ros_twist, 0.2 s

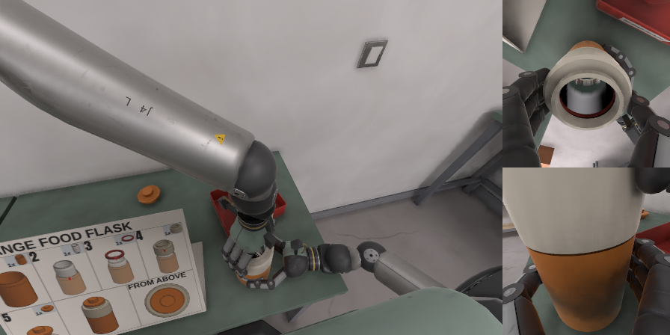R 329 -76 64, 26 96 -9, 97 -26 0, 94, tips 0 -59 145, 23 52 146, 0 53 146, -23 53 146. L 324 -75 157, 0 0 -100, 50 -86 0, 97, tips 0 59 145, 23 -52 147, 0 -56 146, -23 -50 147. Base. Camera 131 -22 657, 66 -17 -73, -25 -97 0

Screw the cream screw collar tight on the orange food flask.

right_twist: {linear: {x: 0.001, y: 0.003, z: 0.000}, angular: {x: 0.00, y: -0.01, z: 0.30}}
right_gripper: {position: 0.079}
right_thumb: {thumb_x: 0.000, thumb_y: 0.000, thumb_z: 0.000}
right_index: {index_x: 0.000, index_y: 0.000, index_z: 0.000}
right_middle: {middle_x: 0.000, middle_y: 0.000, middle_z: 0.000}
right_ring: {ring_x: 0.000, ring_y: 0.000, ring_z: 0.000}
left_twist: {linear: {x: 0.002, y: 0.001, z: -0.002}, angular: {x: 0.00, y: 0.00, z: -2.15}}
left_gripper: {position: 0.082}
left_thumb: {thumb_x: 0.000, thumb_y: 0.005, thumb_z: -0.001}
left_index: {index_x: 0.000, index_y: 0.000, index_z: 0.000}
left_middle: {middle_x: 0.000, middle_y: -0.009, middle_z: 0.004}
left_ring: {ring_x: 0.000, ring_y: 0.000, ring_z: 0.000}
cmd_vel: {linear: {x: 0.000, y: 0.000}, angular: {z: 0.00}}
